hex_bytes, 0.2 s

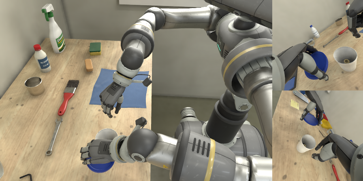R -72 553 446, -3 100 -3, -69 -4 -72, 6, tips 13 26 105, 13 52 106, 6 37 62, -8 34 55, -18 33 50. L -96 558 296, -14 97 20, 98 16 -11, 77, tips 11 7 104, 17 -82 106, 3 -83 106, -11 -83 103, -24 -79 90. Camera 696, 1 70 71, 100 -1 0

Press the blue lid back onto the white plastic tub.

72F6577B4800800801EF380080080080080080080080080080080080080080080098C8018B68008008013C1800800800800800800800800800800800800800800800
